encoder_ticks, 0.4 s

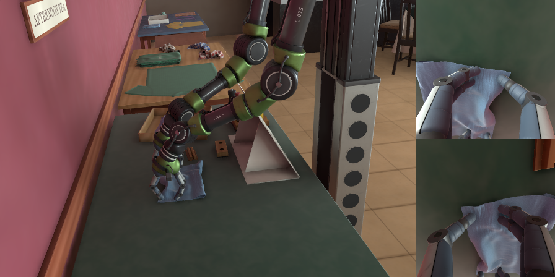R joints -20 8 58 -24 -30 -144, 512 -89 17, -1 0 -100, -100 -1 1, 39, tips 0 -26 146, 12 30 147, -12 29 147. L joints -18 7 59 -24 -31 -144, 512 104 17, -1 0 -100, 100 2 -1, 35, tips 0 30 145, 12 -18 147, -12 -26 147. Torso joints 840. Base. Camera 451 1231 743, -7 -90 -42, -99 11 -7
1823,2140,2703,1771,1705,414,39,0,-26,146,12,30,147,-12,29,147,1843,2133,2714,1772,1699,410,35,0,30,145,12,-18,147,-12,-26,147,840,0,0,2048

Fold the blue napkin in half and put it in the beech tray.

1823,2142,2694,1767,1706,418,21,0,-18,145,12,29,147,-12,27,147,1843,2135,2705,1772,1703,411,31,0,30,145,12,-11,146,-12,-24,146,840,0,0,2048
